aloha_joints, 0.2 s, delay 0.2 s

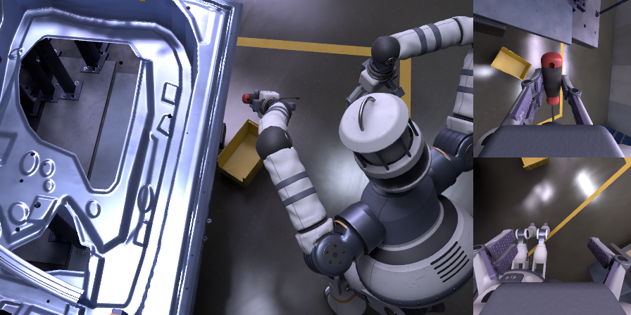R joints 169 47 75 121 -51 -92 70, 322 -170 888, -1 0 -100, 0 -100 0, 120. L joints 142 -8 29 79 62 24 -6, 624 -10 655, 66 -16 -74, 56 -55 62, 31. Torso joints 309. Camera -116 551 2283, 35 -21 -91, -61 -79 -5
[2.475, -0.148, 0.512, 1.383, 1.078, 0.425, -0.110, 0.26, 2.944, 0.819, 1.303, 2.104, -0.896, -1.614, 1.222, 1.00, 0.309]

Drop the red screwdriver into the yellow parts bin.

[2.537, -0.135, 0.531, 1.418, 1.047, 0.447, -0.085, 0.00, 2.955, 0.831, 1.366, 2.119, -0.899, -1.643, 1.256, 1.00, 0.267]
